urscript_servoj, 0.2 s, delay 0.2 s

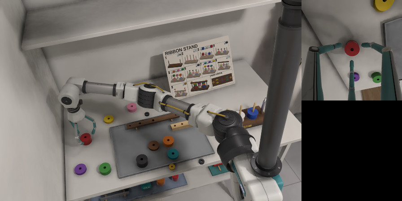R joints 85 49 -58 43 -113 99 30, 684 -513 49, 0 0 -100, -75 66 0, 75, tips 0 -44 200, 38 22 200, -38 22 199. Torso joints 253. Base. Camera 381 404 1133, -5 -71 -70, -99 13 -7
servoj([1.4850, 0.8631, -1.0086, 0.7440, -1.9680, 1.7271, 0.5307])
rq_move(145)
set_thumb([0.000, -0.044, 0.200])
set_index([0.038, 0.022, 0.200])
set_middle([-0.038, 0.022, 0.199])
set_torso([0.253])
set_base([0.000, 0.000, 0.0000])

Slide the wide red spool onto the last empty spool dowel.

servoj([1.4369, 0.8639, -1.0084, 0.7454, -1.9585, 1.6808, 0.5328])
set_middle([-0.038, 0.022, 0.200])
